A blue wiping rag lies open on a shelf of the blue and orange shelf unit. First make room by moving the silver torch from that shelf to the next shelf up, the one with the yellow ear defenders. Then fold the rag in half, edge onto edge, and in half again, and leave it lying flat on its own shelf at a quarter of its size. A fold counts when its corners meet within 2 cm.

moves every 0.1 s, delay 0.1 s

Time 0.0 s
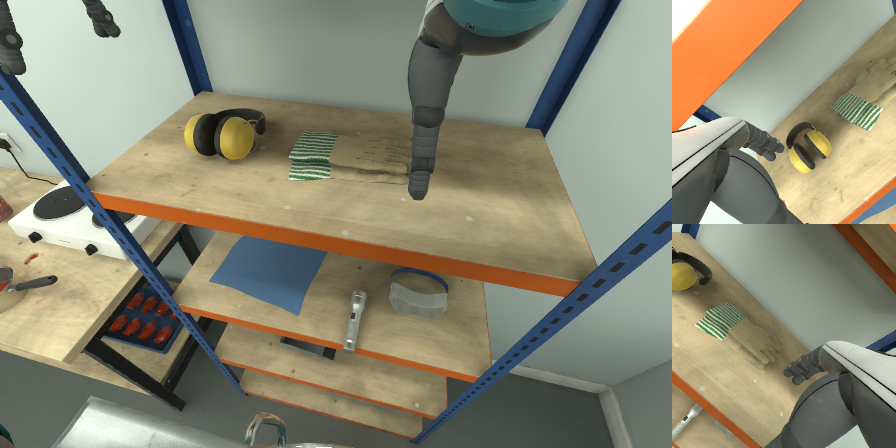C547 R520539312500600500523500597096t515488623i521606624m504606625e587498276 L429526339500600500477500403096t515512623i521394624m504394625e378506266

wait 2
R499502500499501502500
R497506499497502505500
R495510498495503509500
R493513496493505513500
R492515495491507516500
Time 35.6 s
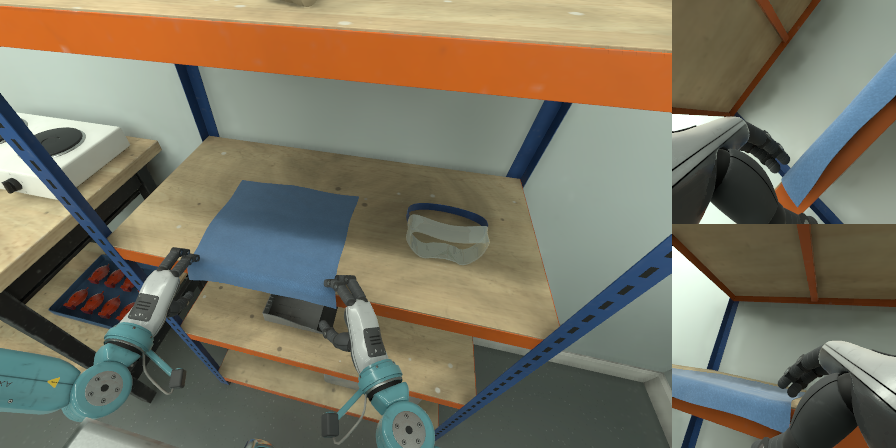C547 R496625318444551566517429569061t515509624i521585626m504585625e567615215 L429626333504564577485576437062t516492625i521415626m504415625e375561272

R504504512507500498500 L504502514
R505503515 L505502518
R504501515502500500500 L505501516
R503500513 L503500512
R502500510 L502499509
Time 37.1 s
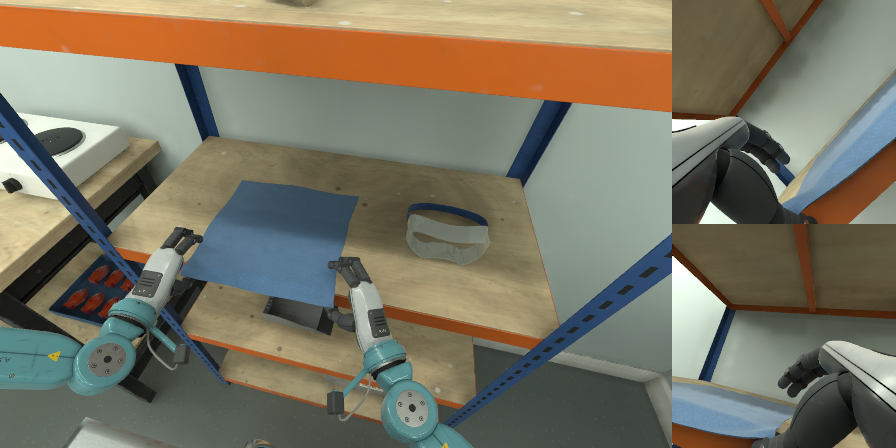C547 R498619324445547569516425564061t515509624i521585626m504585625e569615221 L430619339504564577485576437062t516492625i521415626m504415625e374558272

R499490498 L499489498
R500491500 L500490500
L500494501
R500498500
hold
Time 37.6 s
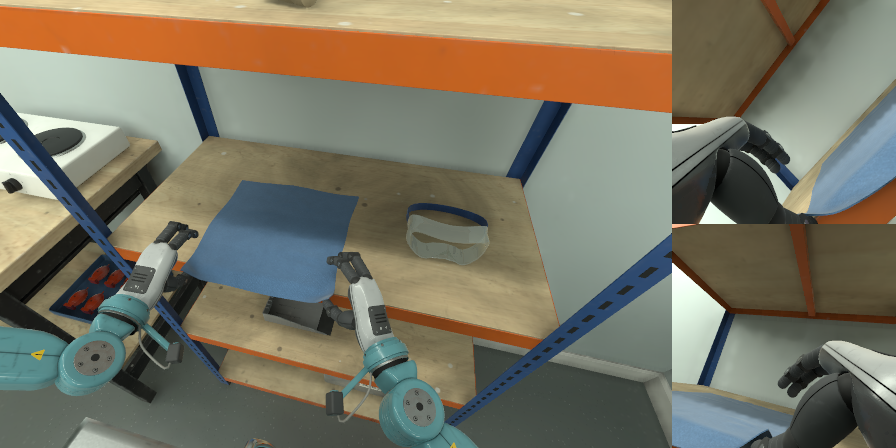C547 R498614323445547569516425564061t515509624i521585626m504585625e569615220 L430615338504564577485576437062t516492625i521415626m504415625e372555270

hold
Rt500502500m500499500 Lt500501500
R500501500t500506500i500496500m500495500 L500501499t500496500i500504500m500505501
R500502499t500506500 L500502498
R500502498t500505500i500496500m500495500 L500502498i500504500m500505500
R499502498t500504500i500495500m500495500 L500502498t499496500i500505500m500506500
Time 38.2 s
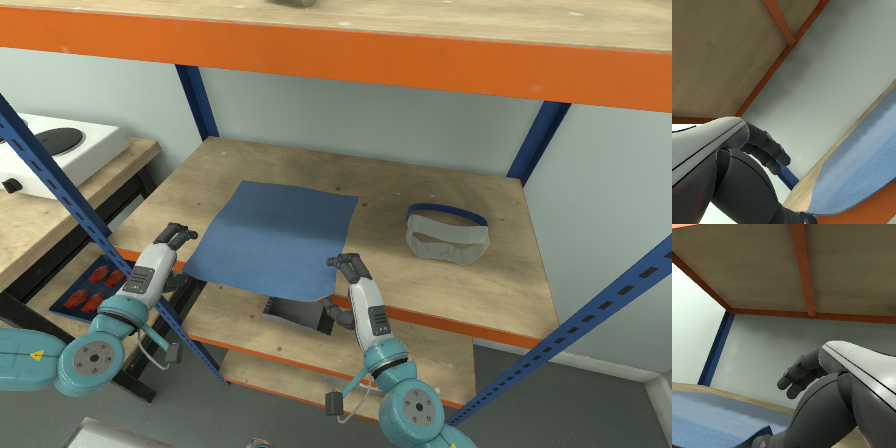C547 R498615322445547569516425564053t515513624i521582626m504581625e569615220 L430615337504564577485576437056t516489625i521418626m504419626e372555270

R499502498t500504500i500495500m500495500 L499502498t499496500i500505500m500506500
R499503498t500504500i500495500m500495500 L499502498i500505500m500506500
R500503498t500504500i500494500m500495500 L499502499t500496500i500506500m500506500
R500502498t500504500i500494500m500495500 L500502499t500496500i500506500m500506500
R500502499t500504500i500494500m500495500 L500502498t500495500i500506500m500506500
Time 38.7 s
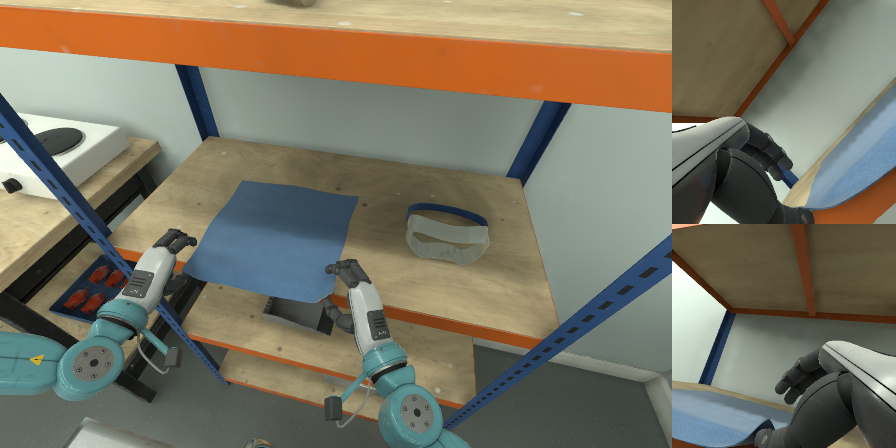C547 R498616321445547569516425564038t516519624i521573626m504572625e569615218 L430616336504564577485576437041t515484625i521427626m504428626e373555270

R499502499t500504500i500494500m500495500 L500502498t500495500i500506500m500506500
R499502498t500504500i500494500m500495500 L499503498t500495500i500506500m500506500
R499502498t500505500i500494500m500495500 L499503498t500494500i500506500m500506500
R500502498t499505500i500494500m500495500 L500502498t500494500i500506500m500506500
R500502498t499505500i500494500m500495500 L500502498t500494500i500506500m500506500
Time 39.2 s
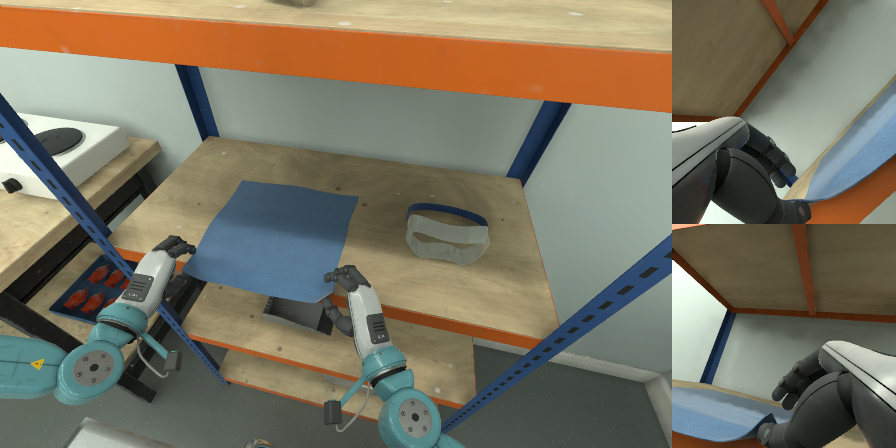C547 R497617320445547569516425564023t516526625i521564626m504564625e568615218 L429617335504564577485576437024t515476625i521436626m504438626e373556270

R500502498t500505500i500494500m500495500 L500502498t500494500i500506500m500506500
R499502498t500505500i500493500m500495500 L499502499t500494500i500506500m500506500
R499502498t500505500i500493500m500495500 L499502499t500494499i500507499m500506499
R499502498t500505500i500493500m500494500 L500503498t500494499i500507499m500506499
R500503499t500505500i500493499m500494500 L500503498t500494500i500506500m500506500
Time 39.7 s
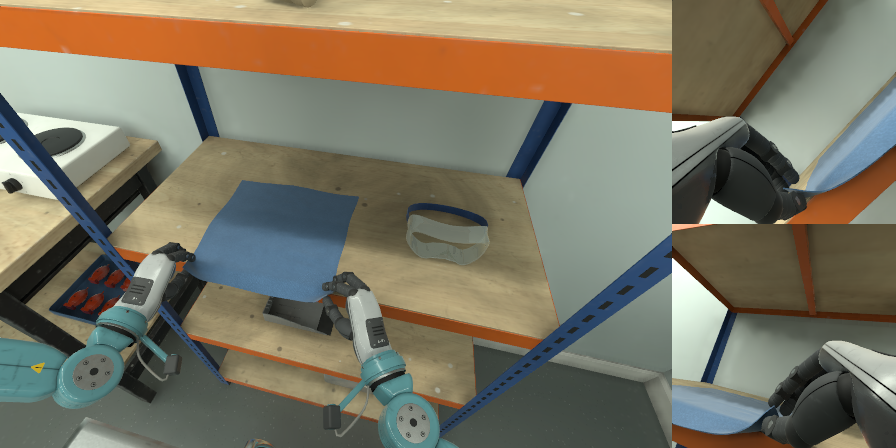C547 R497618319445547569516425564009t515533625i521555626m504557626e568615217 L429618335504564577485576437007t515468625i521445626m504447626e373556270

R500503499t500505500i500494499m500494500 L500502498i500504500m500505500
R500502498t500506500i500496499m500494500 L500502498t500496500i500505499
R500502498t500506500i500497499m500495500 L500502498t500493499
Rt500508499
Rt500509499m500498499 Lt500495500i500502500
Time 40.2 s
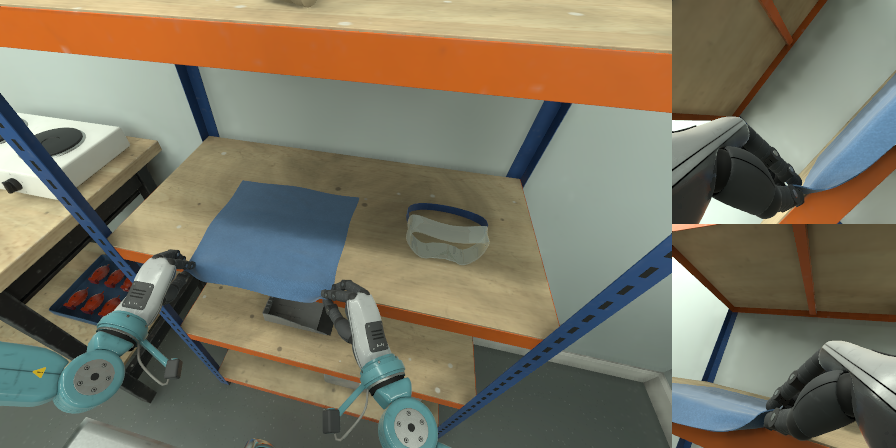C547 R497619318445547569516425564000t515538625i522550626m504549626e569615217 L429620334504564577485576437000t515463625i521450626m504453625e373557270

Rt501509497i499495498m500496498 Lt501487495i499509496m500504498
Rt502521492i498487495m500492496 Lt503476490i498517493m501508496
Rt504530486i497480491m501489494 Lt504468484i497523489m501510494
Rt504533484i497479489m502489493
Lt505469485
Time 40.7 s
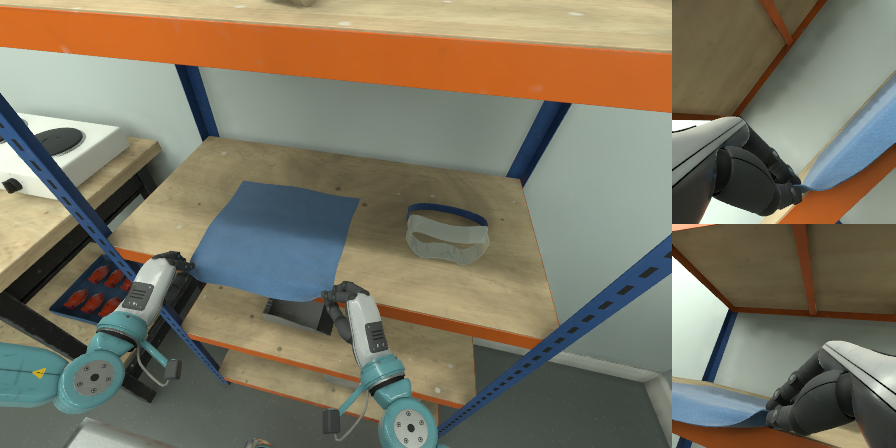C547 R497619318445547569516425564000t514541625i521548625m503547626e569615217 L429620334504564577485576437000t514460625i520451625m505457624e373557270

hold
Lm500505497
Rm503490494
hold
hold
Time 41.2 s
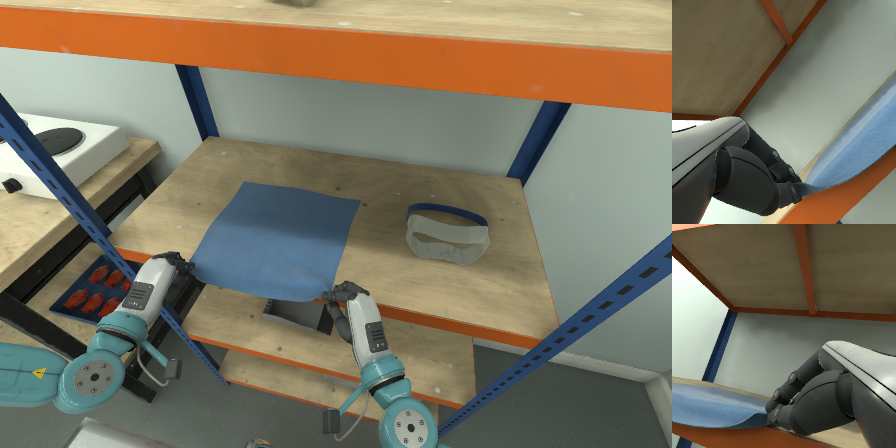C547 R497619318445547569516425564000t513542625i521548625m503547625e569615217 L429620334504564577485576437000t514460624i521451625m504459623e373557270

Ri497481490
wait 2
R500494500495500501500e502500501 L499495501495500501500
R500488501489500503500e510499510 L499489502489500503500
R500485500486500504500e518497520 L500485502486500504500
R500485500484500504500 L501483502483500504500
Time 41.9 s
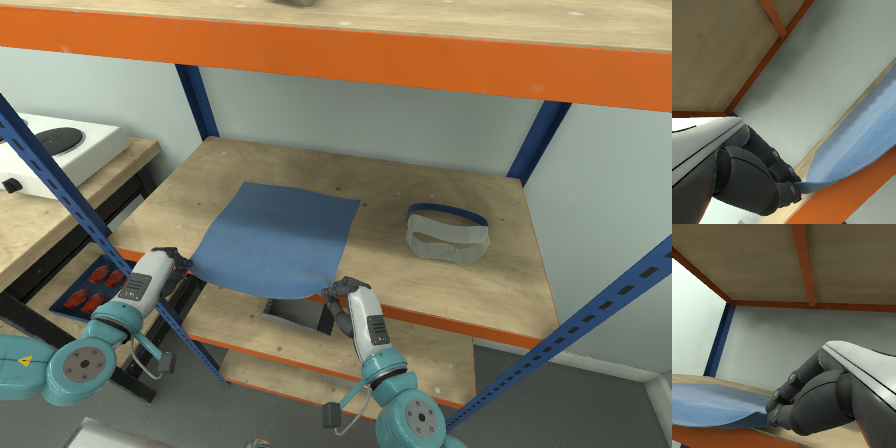C547 R497616319444552564518432571000t513542625i521548625m503548626e570615218 L429617334502571570483569430000t514459624i521450625m504459622e372553269

R500483501482500504500 L501481502481500504500
R500480501481499504500 L501478502481500505500
R500477501480499504500 L501475503481500505500
R500474502481500505500 L501473504481500504500
R500470503482500505500e496490536 L500471505481500504500
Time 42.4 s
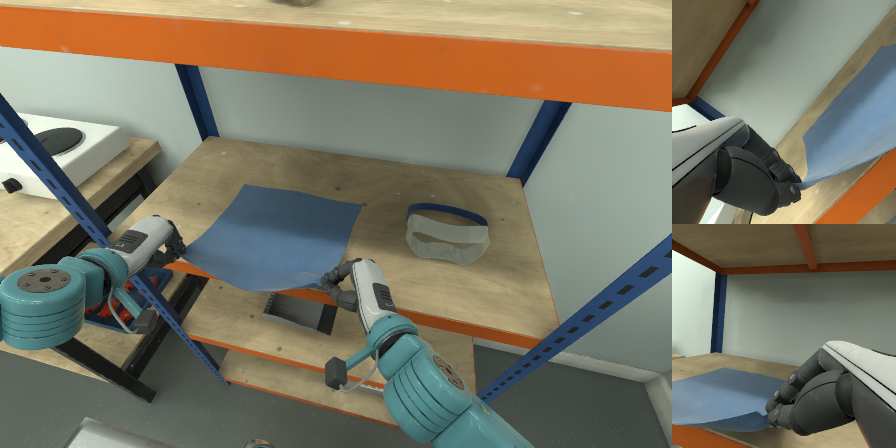C547 R497606318439566544521460589000t513542625i521548625m503547626e577611234 L429606334495590542479540411000t514459624i521450625m504459623e369539262

R500468504482500505500 L501468504481500504500
R501470504483500504500 L502469503482500504500
R500481502489499502500 L502481501488500502500
L501494499495500501500i497522489
R500499499499500500500
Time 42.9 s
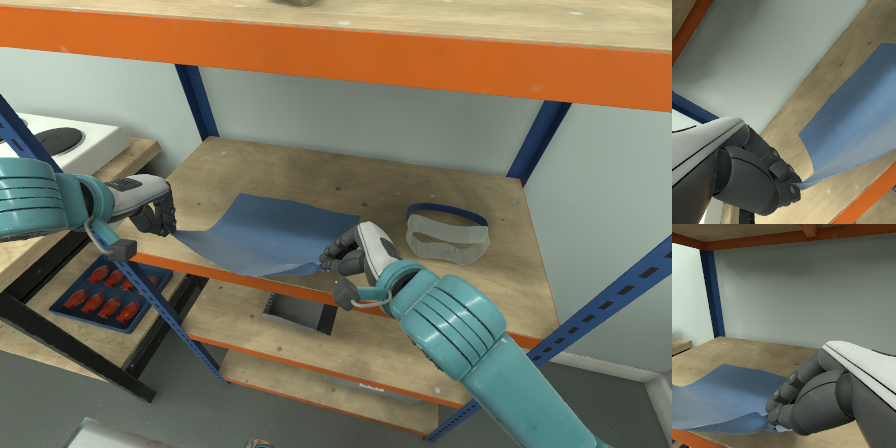C547 R497593319435571526522486596000t513543624i522548625m503548626e573606250 L429593335489598516477514404000t514458624i521450626m504459623e369536263

hold
hold
hold
hold
hold
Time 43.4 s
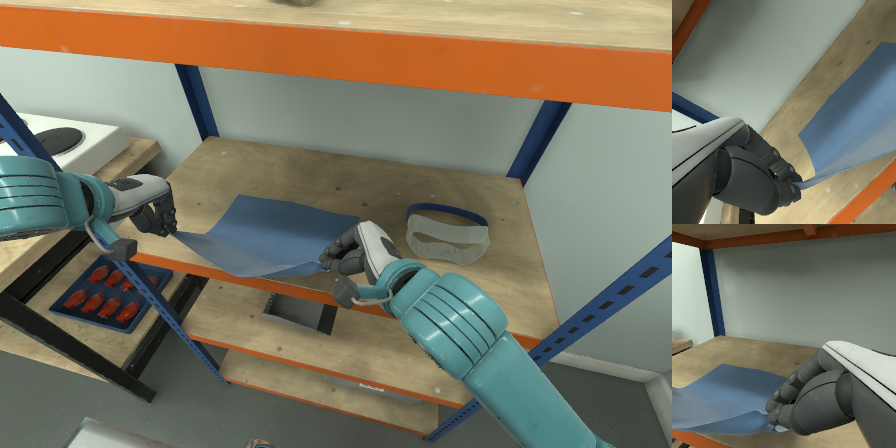C547 R497593319435571526523486596000t513543624i522548625m503548626e573606250 L430593335489598516477514404000t514458624i522450626m504459622e369536263

L500500499
hold
hold
hold
R504494512501500500500 L502494512502500500500
R508489523503500499500e511487519 L503489525503500499500
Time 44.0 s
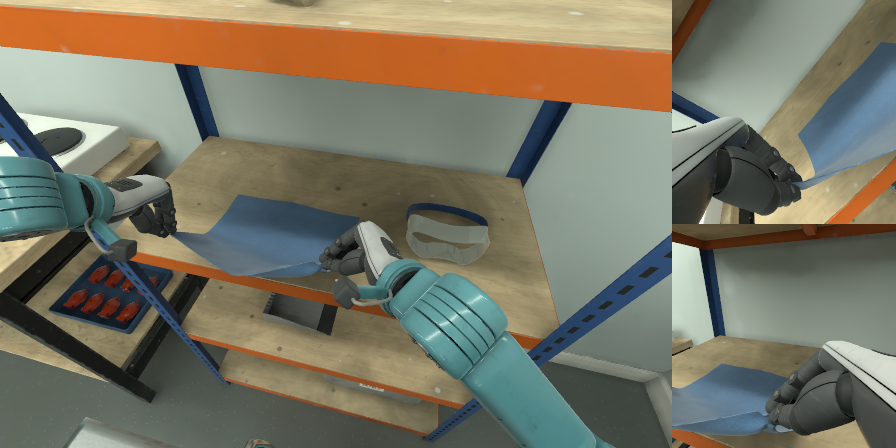C547 R497593319435571526523486596000t513543624i522548625m503548626e573606250 L430593335489598517477514404000t514458624i522450626m504459622e369536263

R511489530504500499500e519481523 L505489533504500499500
R512494531503500499500e516484518 L506493533503500499500
R511499531e509489513 L506499532
R510505530500500501500e505492510 L506505533500500500500
R509510530497500501500 L507510533498500501500
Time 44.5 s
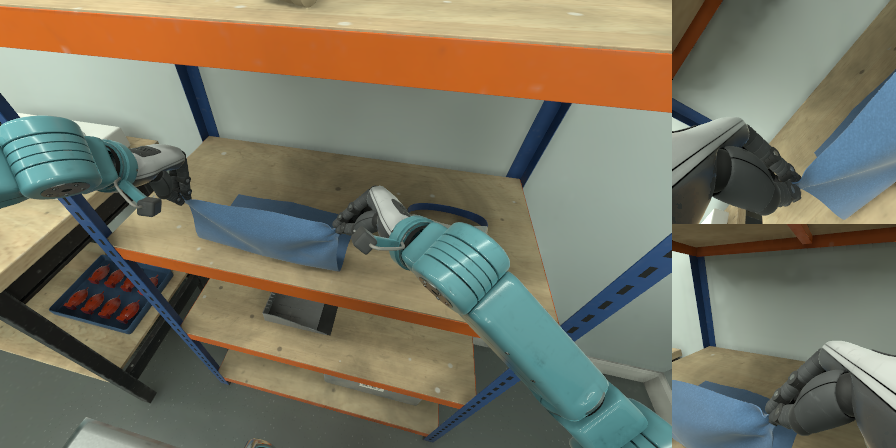C547 R503590337435571529522482596000t513543624i521547625m503549626e579598261 L433590354491597520478518404000t514458624i522450626m504459622e373545276

R509512529496501501500 L507513530496500502500e516516527
R505508517497501501500 L505509518497500501500e510506517
R501503506 Le504501506
hold
hold
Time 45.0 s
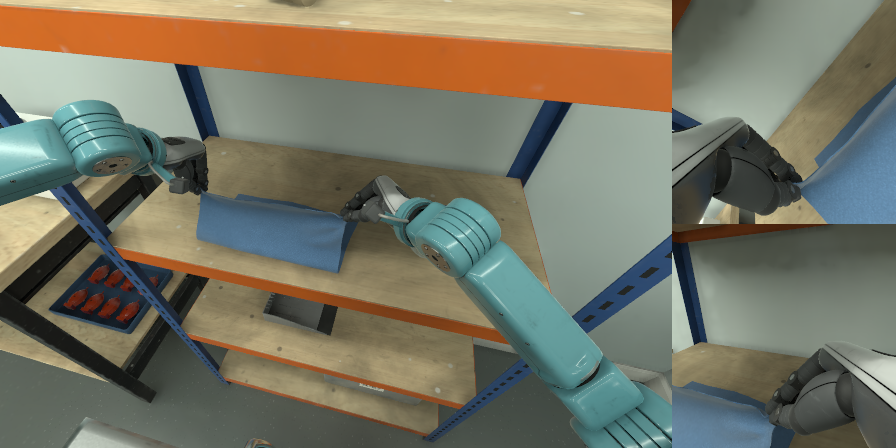C547 R505594345435571526523486596000t513543624i521547624m503549626e579596263 L434594362489598516478514404000t514458624i522450626m504459622e378549283

hold
R500500500
hold
hold
hold
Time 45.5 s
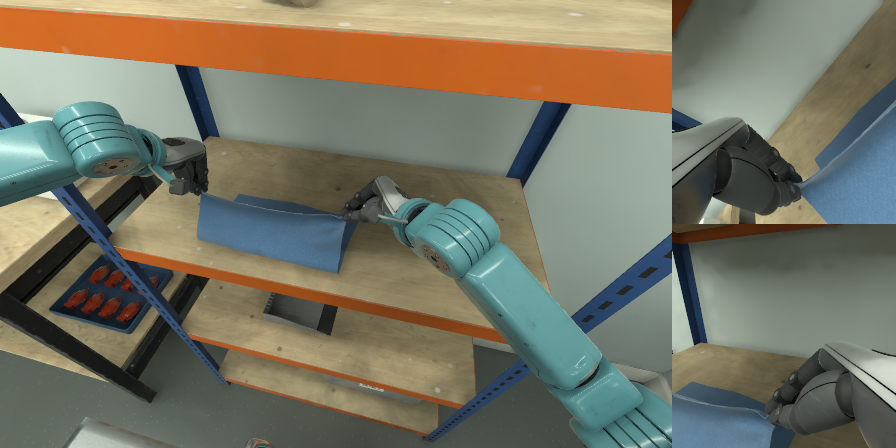C547 R505594344435571526523486596000t512543624i521547624m503549626e579597263 L434594362489598517478514404000t514458624i522450626m504459622e378549283

hold
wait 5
R503506511493500502500 L502506513493500502500
R506513522487500503500 L505512525487500503500
R508517528484500504500 L507516530484500504500
R507517526484500504500 L507517528485500504500
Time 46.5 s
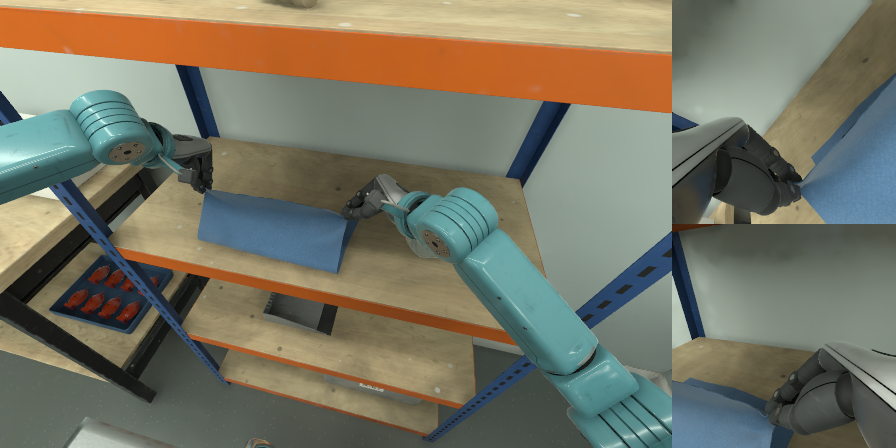C547 R506598350433572517523499597000t512543624i521547624m503549626e578593268 L435597368487599504477501403000t514458624i522450626m504459622e385553293

R506517522484500504500 L506517524485500504500
R506519520485500503500 L505520522485500504500
R506520521485500503500 L505522522485500504500
R505519519487500503500 L505520521486500504500
R503512512492501502500 L503512512492500503500
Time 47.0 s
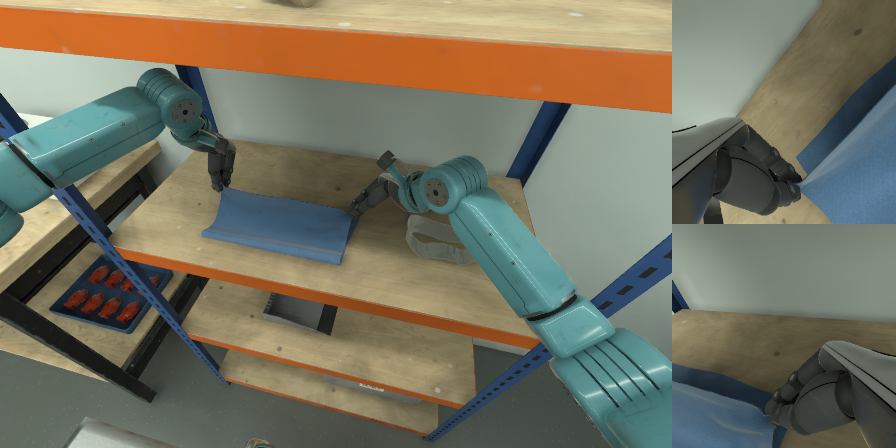C547 R509606360428570498522525594000t512544624i521547624m503550627e573586275 L438607378481596479478475406000t514458624i522450626m504459623e401557306

R502504504497501501500 L501504504498500501500
hold
hold
hold
hold
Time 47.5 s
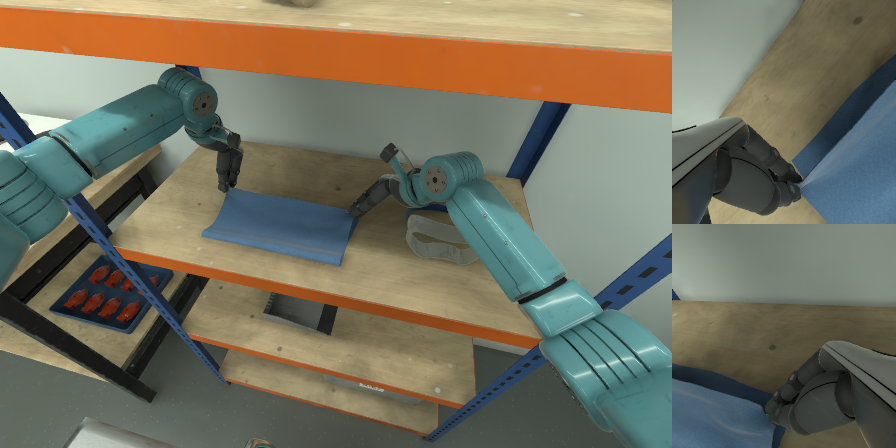C547 R510609363427568493522533592000t512544624i521547624m503550627e571583278 L439609381479594472478467408000t514458624i522450626m504459623e408557310

hold
hold
hold
hold
hold
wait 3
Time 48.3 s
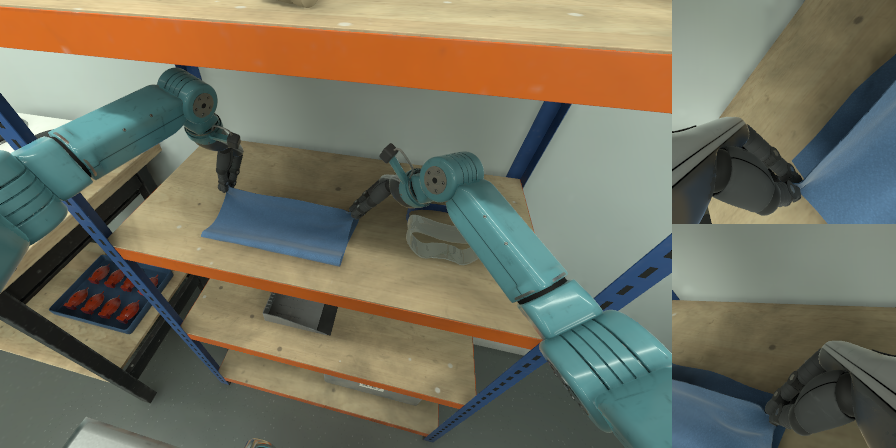C547 R510609363427568493522533592000t512544624i521547624m503550627e571584278 L439609381479594472478468408000t514458624i522450626m504459623e408557310

hold
hold
hold
hold
hold
hold
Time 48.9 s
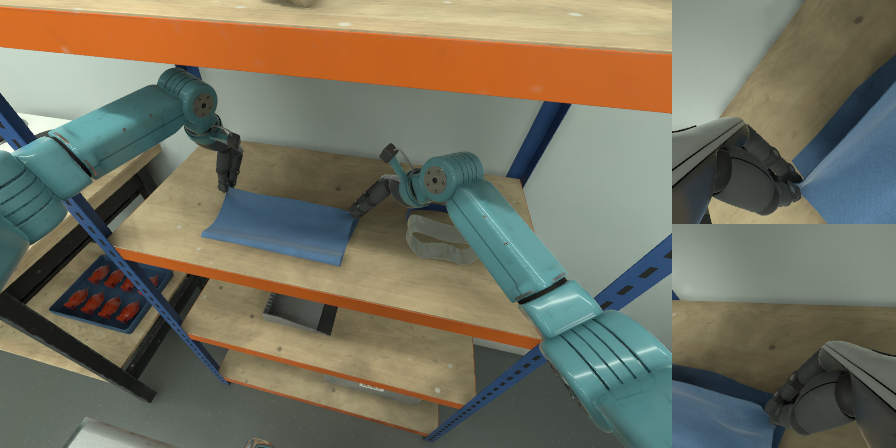C547 R510609363427568493522533592000t512544624i521547624m503550627e571584278 L439609381479594472478468408000t514458624i522450626m504459623e408557310

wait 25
R501506504499500500500 L501506505499500500500
R502512507498500500500 L502512509498500501500
R502514508497500501500 L503516511497500501500
R502514508 L503515511498500501500
R501513507498500501500e496493506 L502514509498500501500
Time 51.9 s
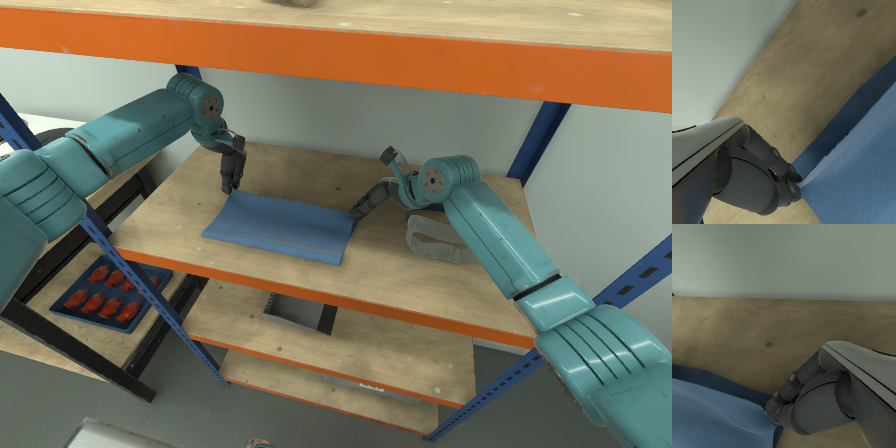C547 R510614365426567491522536591000t512544624i521547624m503550627e568582279 L440614385478593469479464409000t514458624i522450626m504459623e415558313

R502511506498500500500e498493506 L501513507
R502507504e499495504 L501508505499500500500
hold
hold
hold
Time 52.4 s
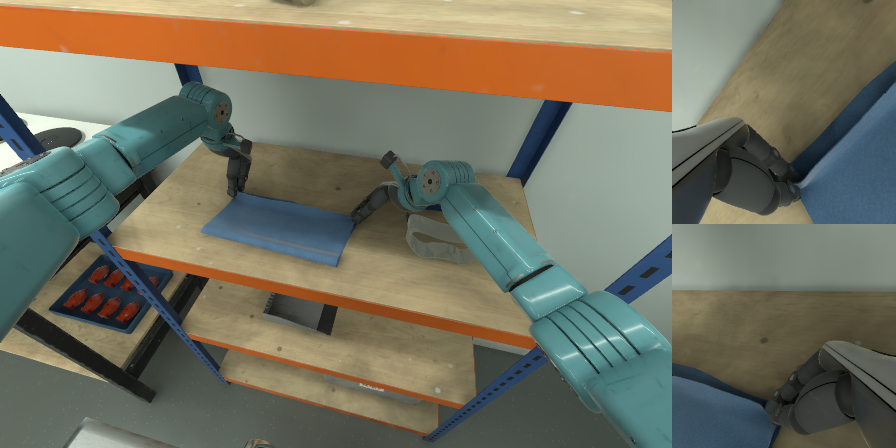C547 R511618367426567490521537590000t512544624i521547624m503550627e567579281 L440618387478592467479462410000t514458624i522450626m504459623e420559314

L500501500
hold
hold
hold
hold
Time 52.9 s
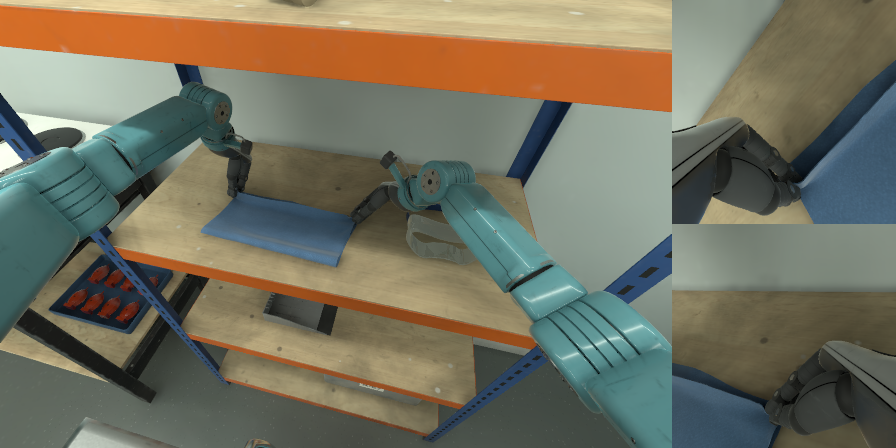C547 R511618367426567490521537590000t512544624i521547624m503550627e567579281 L440618387478592467479462410000t514458624i522450626m504459623e420559315

hold
hold
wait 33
R500500500501500500500 L500500500501500500500t504472486
R501499502504500499500t506524488i498486493m502490494 L500500502504500499500t504476489i497518491m501502498
R501498504507500498500t504508496i500503500m501501497 L500500504507500499500t502492496i498503498m499491502
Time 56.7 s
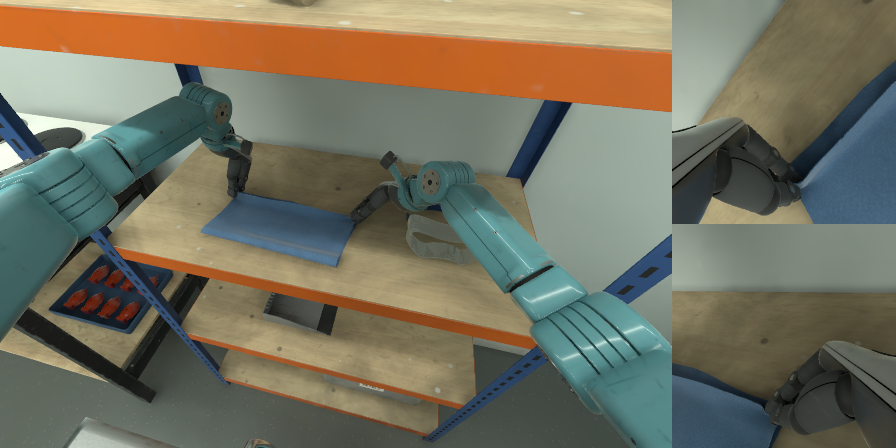C547 R511618367426567491521536591000t512544624i521547624m503550627e567580281 L440618387478592468479464409000t514458624i522450626m504459623e420559314

R501498504510500498500t503489500i501512501m501513500 L500500504510500498500t501508500i499490500m499478505
R501500503511500498500t503483501i501516501m502514499 L501500503511500497500t500514501i500486501m500483503
R501500503510500498500t503482501i499517500m502513499 L501500503510500497500t501516502i500485500m500490501e482502491
R500500503509500497500t501491501i499509500m501506500 L502500503509500497500t500509501i500493499m500493499
R501501504508500498500t500498500i499503500m500502500 L501500504508500498500t500503500i500499499
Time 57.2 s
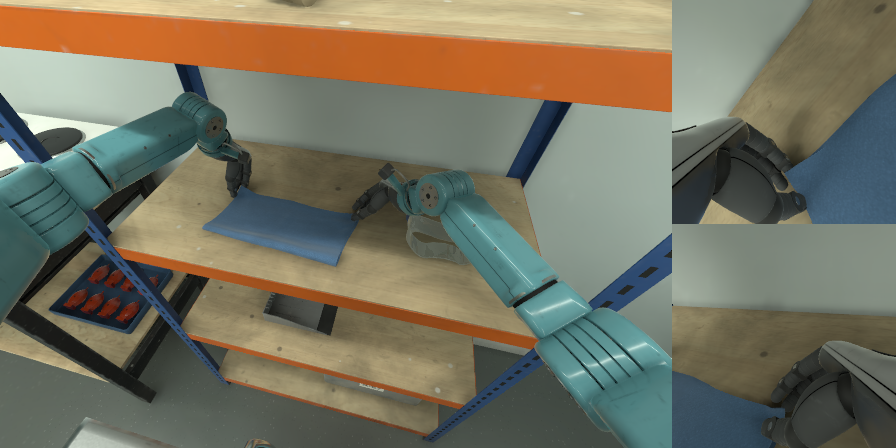C547 R511617370429571503523519596022t515528624i521565625m504565625e569583278 L441619390482597485478481404019t515471625i521434626m504440625e411561311

R501501504508500498500t500501500i500499500m500499500 L501500504508500498500m500496500
R501501504507500498500 L501499504507500498500
R501500504507500499500 L501499504507500498500
R501500506507500499500 L501499506507500498500
R502501508507500498500 L502499507507500498500
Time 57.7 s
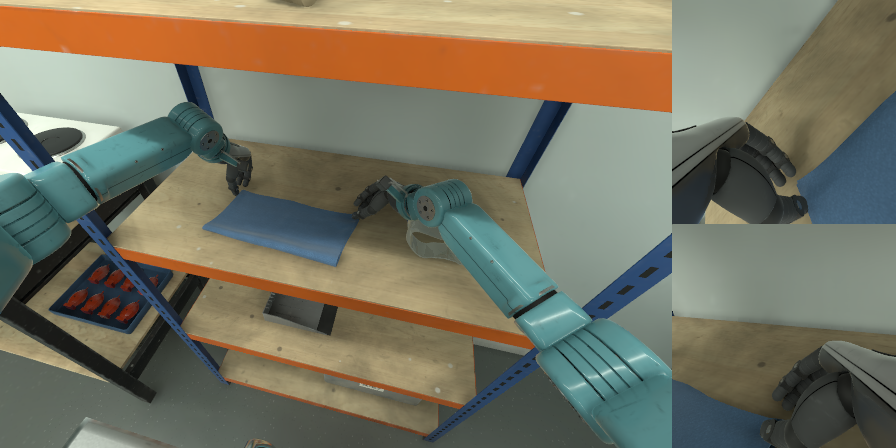C547 R512617372431572512523505597022t515528624i521565625m504565625e570586276 L441618393485599498477495403022t515472624i521435625m504435625e407562308

R502501510507500498500 L503499508507500498500
R503499510507500498500 L502498508507500499500
R502492507507500499500 L501493507507500499500
R501486504506501499500 L500486504506500498500
R500483499504501499500 L500482499504500499500
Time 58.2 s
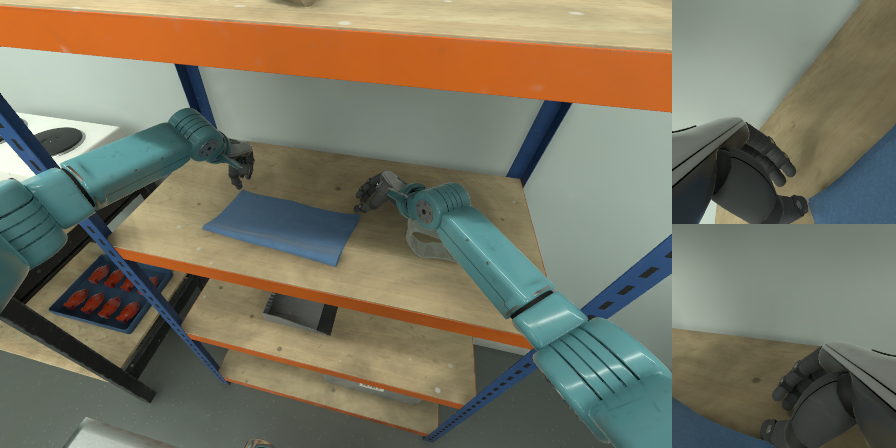C547 R513616377434572521523492597022t515528624i521565625m504565625e569586276 L442616397488599511477508403022t515472624i521435625m504435625e406564306

R499483496 L499482496
R499489496 L499489497
hold
hold
hold
R498498479505499499500t500494500i500506500m500506500 L509500492499493498500t500505500i500494500m500494500
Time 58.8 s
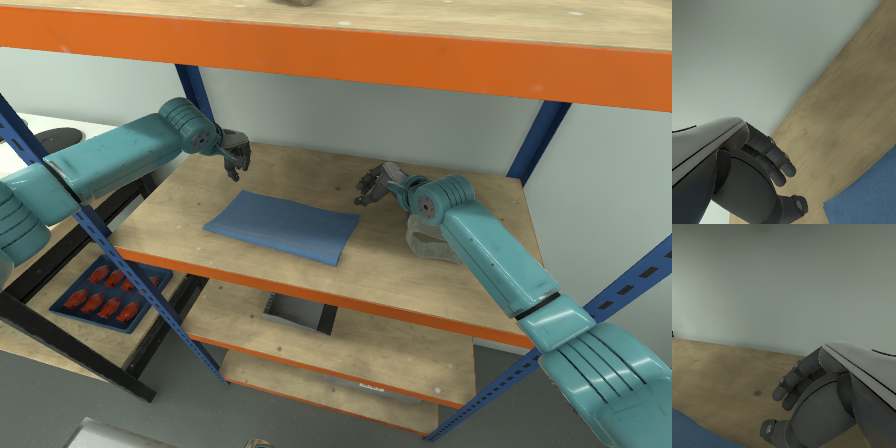C547 R513610376434572524523489597022t515528624i521565625m504565625e571586276 L442610396488598513478510403022t515472624i521435625m504435625e403562305

R496496458510499497500t500488500i500512500m500512500 L517499485498486497500t500511500i500489500m500489500
R496495448513500497500t500484500i500516500m500516500 L521499481498483497500t500515500i500485500m500485500
R495495449513500497500t500486500i500514500m500514500 L520498482499482497500t500515500i500486500m500486500
R493498449513500497500i500508500e507529454 L519500482499482496500e510503505
R492501449514500497500 L520501482498483496500t500505500
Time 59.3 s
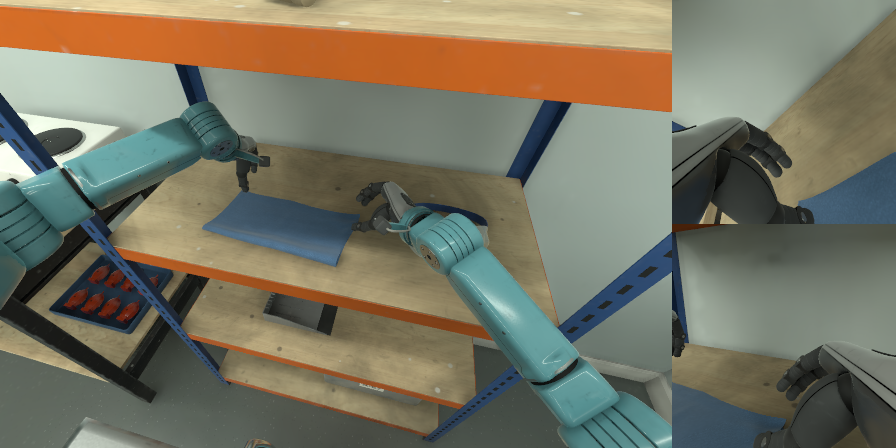C547 R511608358437570535522473594054t515513624i521582625m504582625e576600259 L450610389491599509501509400053t515487625i521419625m504419625e405564306

R491504449514500497500 L521502480498483497500
R490506450514499497500 L523504478498483497500
R489508451515499497500 L523506478498482497500
R489509450515500497500 L524507477498482497500
R489509450514500496500 L525507475498483497500
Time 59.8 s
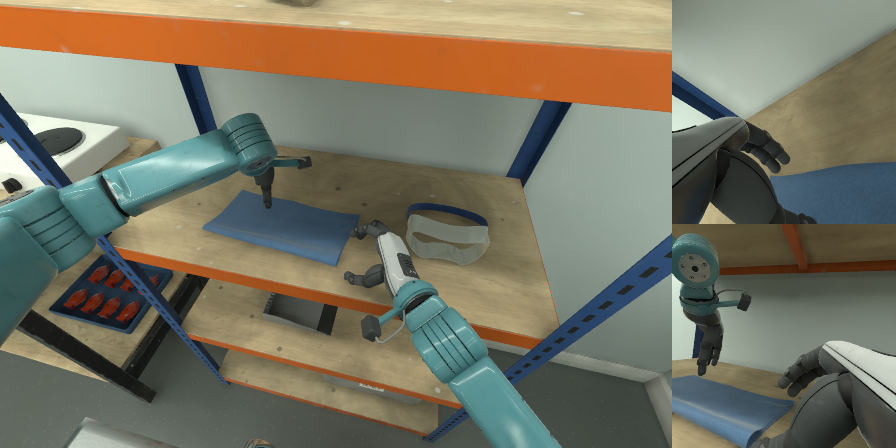C547 R507610332441562552520448583061t515509624i521585625m504585625e574613230 L461612378496600504533505406062t515492625i521415625m504415625e413568308

R489508454513500496500 L523507477498484497500
R493506471509500498500 L515505486498490498500
hold
hold
R500500501 L500500500500500500500
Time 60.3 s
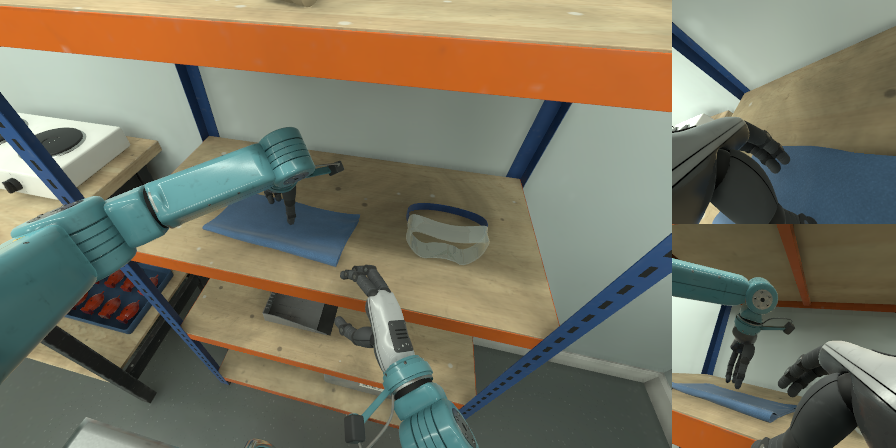C547 R504613314444553563517433572061t515509624i521585625m504585625e564614205 L471614369499600500553500415062t515492625i521415625m504415625e422572310

hold
hold
L500507501
L500514501
L500517500e500503498
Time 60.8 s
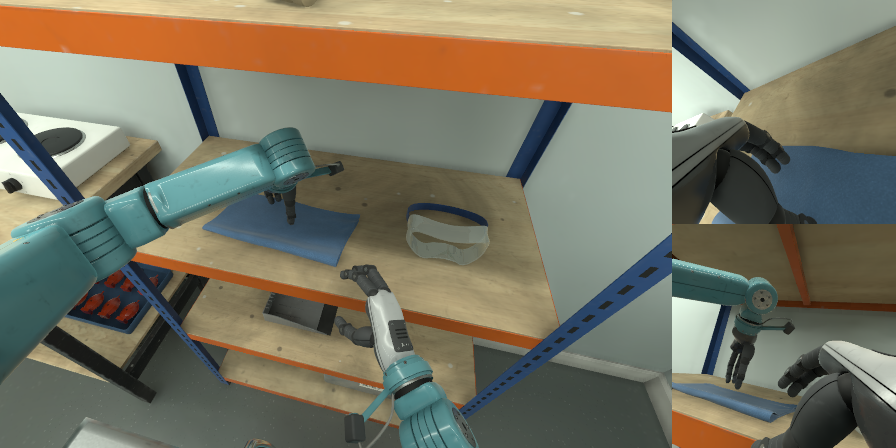C547 R504613314444553563517433572061t515509624i521585625m504585625e564614205 L471615369499600500553501415062t515492625i521415625m504415625e422573310

Re505500503 L500515499
L500509500
hold
hold
L500504500
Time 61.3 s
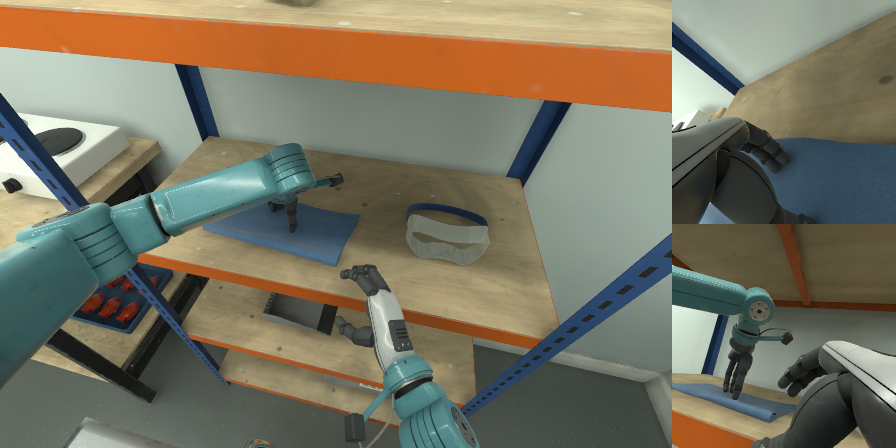C547 R504613314444553563517433572061t515509624i521585625m504585625e565614206 L471621369499600501553501415062t515492625i521415625m504415625e422574309

L500506500t501499500
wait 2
L500506500
Lm500499501
L500506500500501500500
L503506499500506500500
L506506497499512500500t502498500
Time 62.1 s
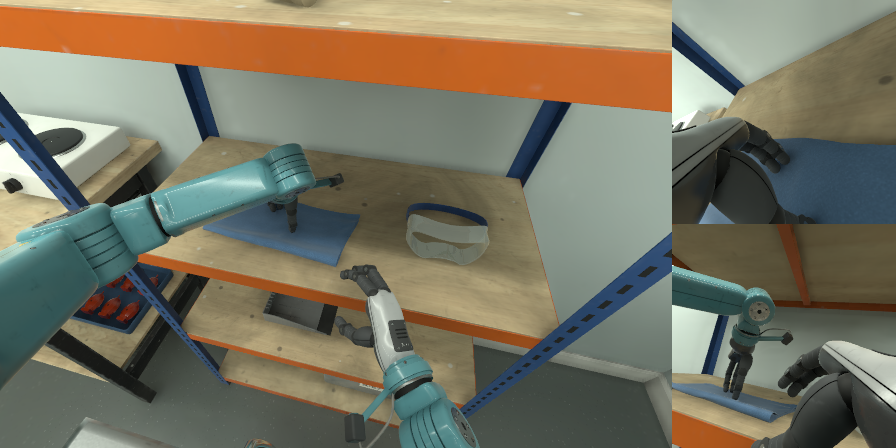C547 R504613314444553563517433572061t515509624i521585625m504585625e565614206 L471621370500600501553501415062t514492624i521415625m504415625e422574309

L507505496499515500500
L508505496499516500500
L508505496499516500500t501501500
L508505496499515500500
L507504496499515500500t501502500
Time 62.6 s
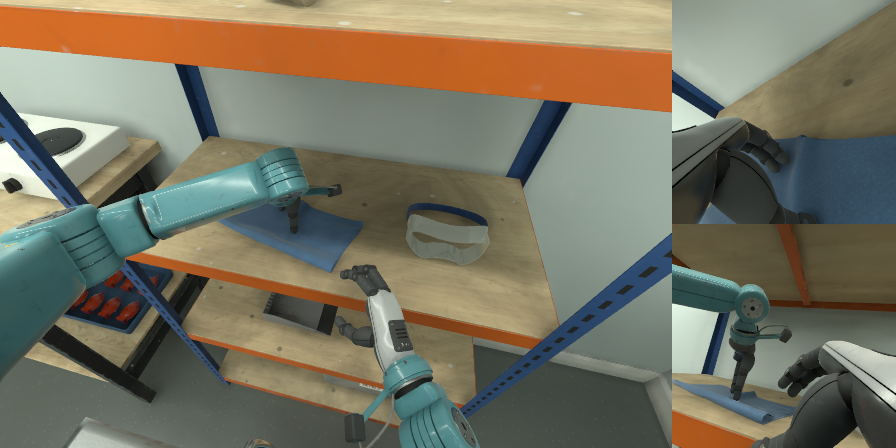C547 R504613314444553563517433572061t515509624i521585625m504585625e565614206 L475620368499600501528501404060t515489624i521415625m504415625e417574308

L507504496499515500500
L505504497499510499500t501503500
Lt500503500
hold
hold
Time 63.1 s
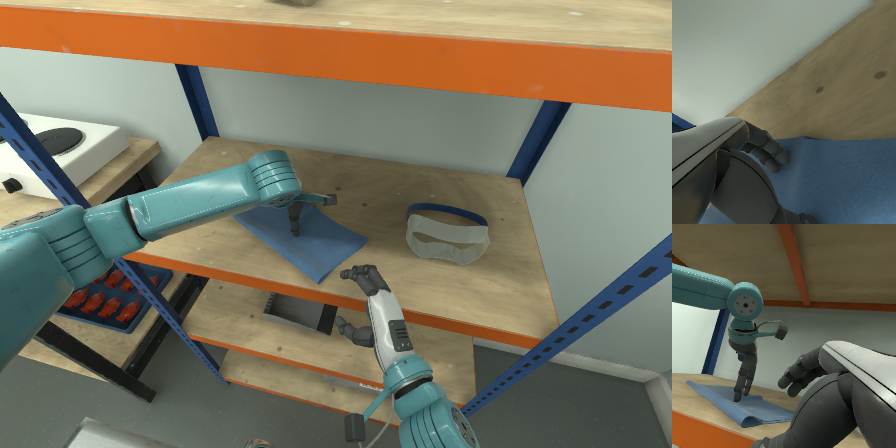C547 R504613314444553563517433572061t515509624i521585625m504585625e565614206 L477620367500600501512501401062t516491624i521415625m504415625e415573307

Lm501500500
L501504499499502500500
L504504497499509500500
L507504496499515500500t499501501m500500501e493496499
L508504496500518500500e492495499
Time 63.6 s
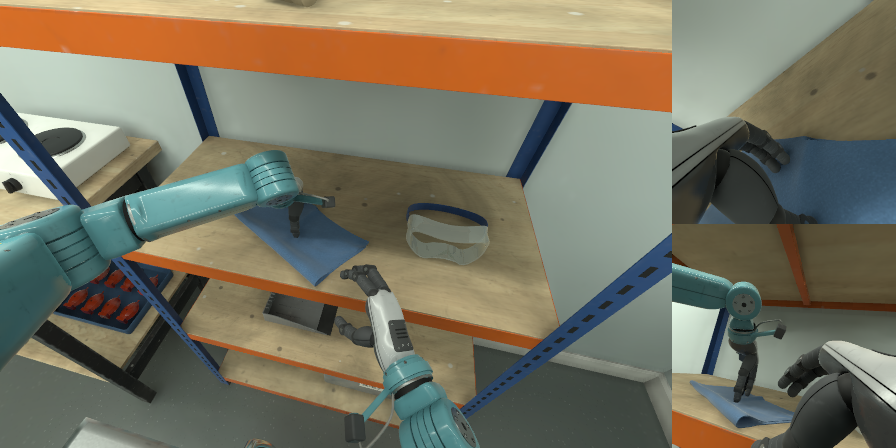C547 R504613314444553563517433572061t515509624i521585625m504585625e565614206 L478621367500600501504501400062t516492624i521415625m505415625e414573307

L509504496500518500500
L509504495499518500500t500502500
L508504495499518500500t501498500i500503500m500502500
L508505496499518500500t502493499i500505500m500503499
L508504496499518500500t502488499i500508500m500504499
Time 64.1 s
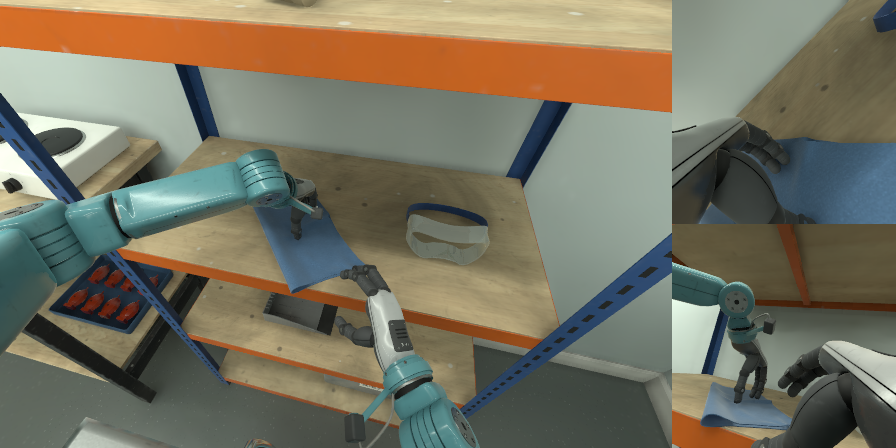C547 R504613314444553563517433572061t515509624i521585625m504585625e565614206 L483620365500600501472501404060t514491625i521416625m504416625e411571307

L508504496500517500500m500504500
L509504496500517500500t501495500i500505500m500504500
L509504496499518500500i500504500m500504500
L508504496499518500500m500503500
L508504496500518500500m500503500
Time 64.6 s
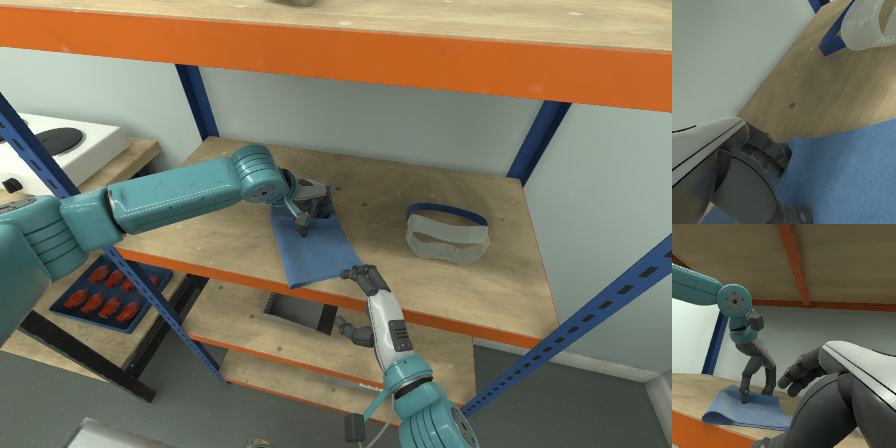C547 R504613314444553563517433572061t515509624i521585625m504585625e565614206 L487621364500600501443501418044t515482624i521425625m504423625e410569307

L508504496500518500500
L509504496499518500500
L508504497499516500500e503495504
L505504498m500501501
L501504499500503500500
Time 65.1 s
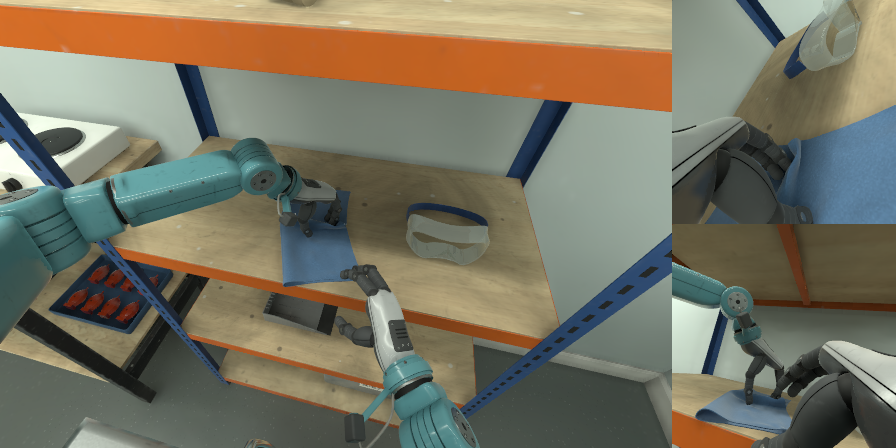C547 R504613314444553563517433572061t515509624i521585625m504585625e565614206 L491620362500600501422501438042t515482624i521426625m504425625e411567308

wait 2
L500504499
Lt500503500i500496500m500495500
Lt500509500i500490500m500489500
Lt500511500i500487500m500487500
Lt500511500i500489500m500489500
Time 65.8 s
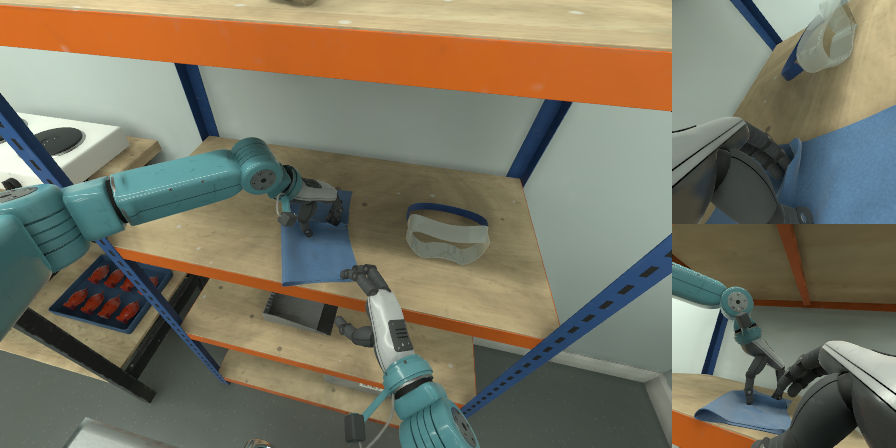C547 R504612314444553563517433572061t515509624i521585625m504585625e565614206 L492620362501600501421501438052t515486624i521420625m504420625e411566309

Lt501509500i500492500m500492500
Lt501507500i501495500
Lm500496500
hold
Li500501500
Li500499500m500498501
